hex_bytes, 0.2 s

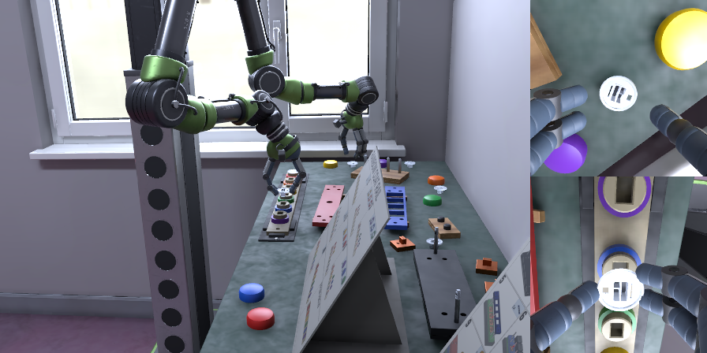R 29 474 1423, -3 100 -1, -100 -3 0, 28, tips 0 -23 144, 12 22 146, -12 22 146. L 287 501 1884, 1 100 -2, -53 2 85, 49, tips 0 34 146, 12 -33 146, -12 -33 146. Base. Camera 557, -1 29 96, 100 5 0

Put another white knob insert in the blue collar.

7FB800818800800800E5A8008008008008008008008008007FD7F98148008008009BC800800800800800800800800800800800800
